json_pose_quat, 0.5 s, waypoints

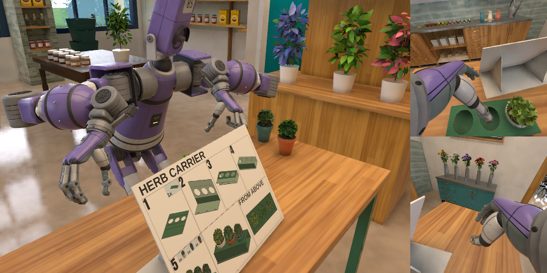R 495 -493 202, 45 -9 -89, 7 -99 13, 39, tips 15 20 124, 21 74 125, 4 74 125, -13 75 121. L 454 -33 200, 7 -45 -89, -97 -22 3, 96, tips 15 10 124, 24 -103 125, 6 -104 126, -10 -40 66. Base. Camera 1073 -724 588, -65 64 -40, 70 71 1
{"right": {"position": [0.495, -0.493, 0.202], "rotation": [0.057, 0.971, 0.050, 0.229], "gripper": 0.039, "thumb": [0.015, 0.020, 0.124], "index": [0.021, 0.074, 0.125], "middle": [0.004, 0.074, 0.125], "ring": [-0.013, 0.075, 0.121]}, "left": {"position": [0.454, -0.033, 0.200], "rotation": [0.159, 0.762, -0.603, 0.175], "gripper": 0.096, "thumb": [0.015, 0.010, 0.124], "index": [0.024, -0.103, 0.125], "middle": [0.006, -0.104, 0.126], "ring": [-0.010, -0.040, 0.066]}, "base": [0.000, 0.000, 0.000]}

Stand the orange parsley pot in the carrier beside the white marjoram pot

{"right": {"position": [0.495, -0.493, 0.201], "thumb": [0.016, 0.020, 0.125], "index": [0.021, 0.075, 0.125], "middle": [0.004, 0.073, 0.126]}, "left": {"position": [0.495, 0.166, 0.218], "rotation": [0.138, 0.850, -0.475, 0.181], "ring": [-0.010, -0.040, 0.065]}}
